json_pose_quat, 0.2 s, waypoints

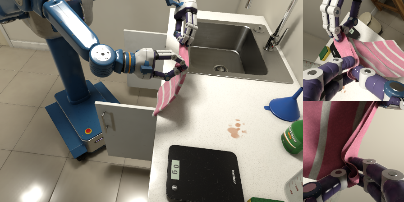R 785 115 1131, 47 86 -17, -13 26 96, 0, tips 0 -6 146, 12 4 148, -12 3 146. L 707 200 1147, 61 -53 -58, -72 -7 -69, 0, tips 0 5 146, 12 -6 147, -12 -5 147. Camera 1103 -272 1526, -50 43 -75, 62 78 4
{"right": {"position": [0.785, 0.115, 1.131], "rotation": [0.235, 0.097, 0.760, 0.598], "gripper": 0.000, "thumb": [0.000, -0.006, 0.146], "index": [0.012, 0.004, 0.148], "middle": [-0.012, 0.003, 0.146]}, "left": {"position": [0.707, 0.200, 1.147], "rotation": [0.068, -0.577, 0.677, -0.452], "gripper": 0.000, "thumb": [0.000, 0.005, 0.146], "index": [0.012, -0.006, 0.147], "middle": [-0.012, -0.005, 0.147]}}

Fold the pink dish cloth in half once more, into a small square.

{"right": {"position": [0.804, 0.135, 1.119], "rotation": [0.271, 0.116, 0.744, 0.600], "thumb": [0.000, 0.026, 0.123], "index": [0.012, -0.025, 0.131], "middle": [-0.012, -0.022, 0.131]}, "left": {"position": [0.726, 0.220, 1.135], "rotation": [0.091, -0.567, 0.683, -0.451], "thumb": [0.000, -0.028, 0.123], "index": [0.012, 0.023, 0.131], "middle": [-0.012, 0.023, 0.131]}}
